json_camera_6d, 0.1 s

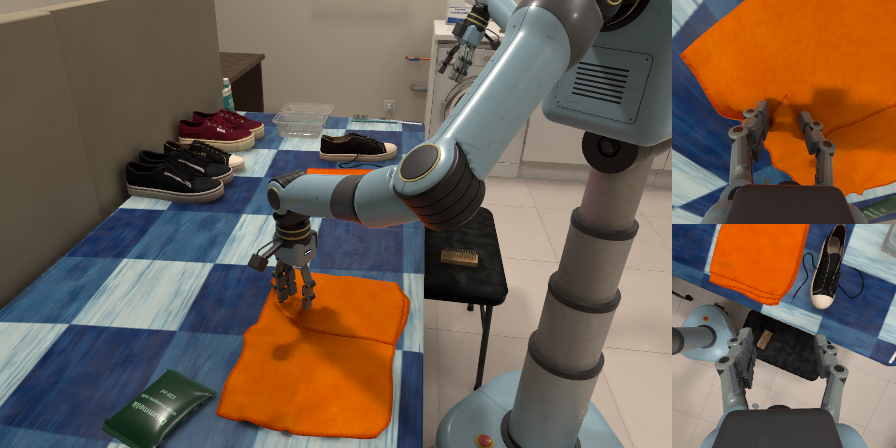R 324 -432 1489, -43 83 36, -27 -50 82, 75. L -76 146 1007, 1 87 49, 76 32 -57, 41. Camera 1391, 1 -87 -49
{"right": {"position": [0.324, -0.432, 1.489], "rotation": [-0.861, -0.255, -0.440, -0.274, -0.496, 0.824], "gripper": 0.075}, "left": {"position": [-0.076, 0.146, 1.007], "rotation": [0.655, -0.373, 0.657, 0.756, 0.316, -0.574], "gripper": 0.041}}

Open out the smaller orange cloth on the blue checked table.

{"right": {"position": [0.325, -0.432, 1.489], "rotation": [-0.861, -0.256, -0.441, -0.275, -0.496, 0.824], "gripper": 0.075}, "left": {"position": [-0.076, 0.155, 1.012], "rotation": [0.656, -0.373, 0.657, 0.755, 0.318, -0.573], "gripper": 0.041}}
